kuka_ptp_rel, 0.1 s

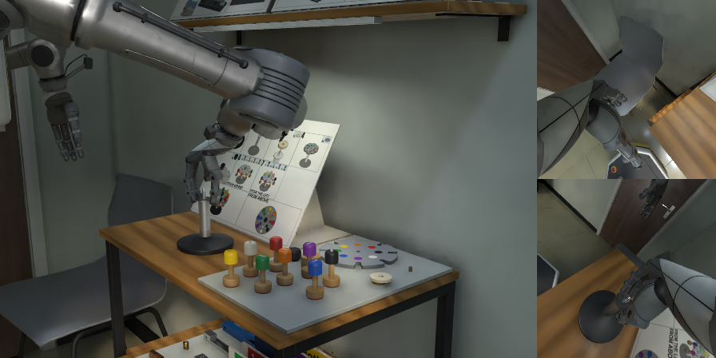R joints 60 32 -73 78 -80 52 123, 543 41 913, 0 0 -100, -19 98 0, 33, tips 14 25 134, 26 74 135, 7 75 134, -11 47 60. L joints -4 67 5 130 -120 99 -65, 390 372 1003, 9 -49 -86, -20 -86 47, 104, tips 9 10 133, 25 -112 135, 6 -113 135, -11 -113 131. Torso joints 827. Base. Camera -110 -1051 1238, 59 78 -22, 79 -61 -1

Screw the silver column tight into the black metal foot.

R: PTP_REL {A1 0.00, A2 -0.91, A3 0.51, A4 -1.84, A5 2.06, A6 2.86, A7 -6.22}
R: GRIP(31.1)
R: SET_thumb({thumb_x -1.0, thumb_y -6.0, thumb_z 1.0})
R: SET_index({index_x 0.9, index_y 3.1, index_z 1.0})
R: SET_middle({middle_x 0.0, middle_y 2.1, middle_z 1.0})
